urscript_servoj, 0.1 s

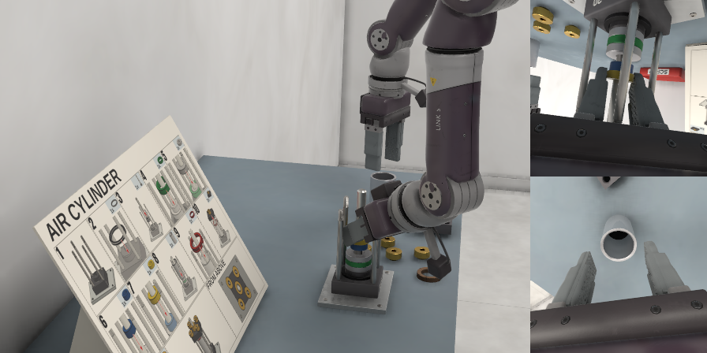R joints 17 62 20 62 1 36 -1, 531 -331 103, 0 1 -100, 27 96 1, 59. L joints -18 51 50 83 -18 -58 -1, 483 -8 97, 65 -49 -58, 60 80 0, 28. Torso joints 888. Base. Camera 173 1162 633, 34 -87 -35, -93 -37 1
servoj([0.2950, 1.0744, 0.3510, 1.0826, 0.0110, 0.6332, -0.0257]) # right
rq_move(94) # right
servoj([-0.3089, 0.8826, 0.8727, 1.4548, -0.3169, -1.0200, -0.0246]) # left
rq_move(178) # left
set_torso([0.888])
set_base([0.000, 0.000, 0.0000])

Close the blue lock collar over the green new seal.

servoj([0.2941, 1.0792, 0.3482, 1.0773, 0.0106, 0.6375, -0.0245]) # right
servoj([-0.3080, 0.9120, 0.8684, 1.4299, -0.3165, -1.0163, -0.0250]) # left
rq_move(255) # left
